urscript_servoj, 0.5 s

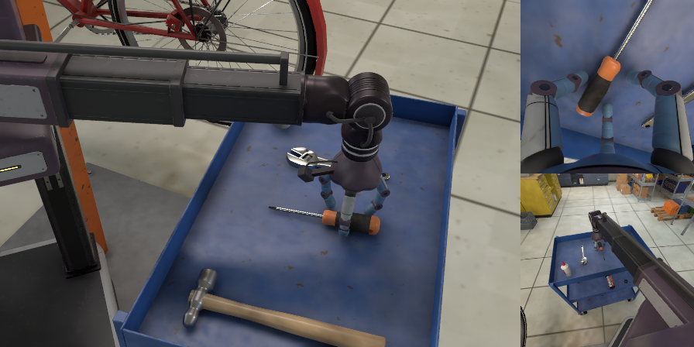R joints -66 158 158 -1 -90 -77, 387 688 824, 0 -1 -100, -80 60 0, 64, tips 0 -40 147, 34 20 146, -34 20 146. Torso joints 594. Camera 1003 281 1591, -68 26 -68, 35 94 1
servoj([-1.1497, 0.158, 0.158, -0.0260, -1.5678, -1.3516])
rq_move(141)
set_thumb([0.000, -0.040, 0.147])
set_index([0.034, 0.020, 0.146])
set_middle([-0.034, 0.020, 0.146])
set_torso([0.594])

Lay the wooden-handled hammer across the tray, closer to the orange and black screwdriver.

rq_move(140)
set_thumb([0.000, -0.041, 0.147])
set_torso([0.634])
